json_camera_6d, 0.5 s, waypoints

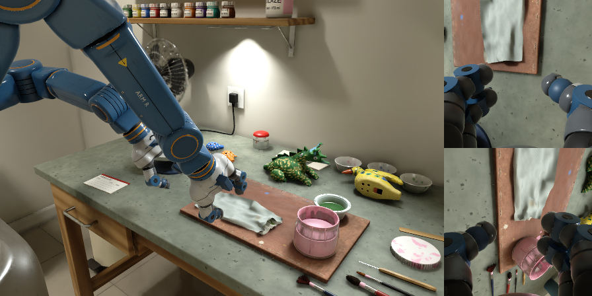R 6 106 721, 37 59 72, 51 -78 38, 43, tips 0 -34 116, 15 32 117, -15 32 117. L -124 58 843, 57 73 37, -50 67 -54, 47, tips 0 35 116, 15 -34 118, -15 -34 117. Camera 491, -1 -93 -37
{"right": {"position": [0.006, 0.106, 0.721], "rotation": [-0.779, -0.228, 0.584, 0.508, -0.775, 0.375], "gripper": 0.043, "thumb": [0.000, -0.034, 0.116], "index": [0.015, 0.032, 0.117], "middle": [-0.015, 0.032, 0.117]}, "left": {"position": [-0.124, 0.058, 0.843], "rotation": [0.647, -0.122, -0.752, -0.504, 0.672, -0.543], "gripper": 0.047, "thumb": [0.000, 0.035, 0.116], "index": [0.015, -0.034, 0.118], "middle": [-0.015, -0.034, 0.117]}}

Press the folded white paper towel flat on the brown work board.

{"right": {"position": [0.060, 0.120, 0.764], "rotation": [-0.776, -0.212, 0.593, 0.585, -0.593, 0.553], "gripper": 0.028, "thumb": [0.000, -0.027, 0.116], "index": [0.015, 0.024, 0.118], "middle": [-0.015, 0.025, 0.117]}, "left": {"position": [-0.073, 0.076, 0.878], "rotation": [0.648, -0.195, -0.737, -0.558, 0.536, -0.633], "gripper": 0.037, "thumb": [0.000, 0.030, 0.115], "index": [0.015, -0.029, 0.117], "middle": [-0.015, -0.029, 0.117]}}
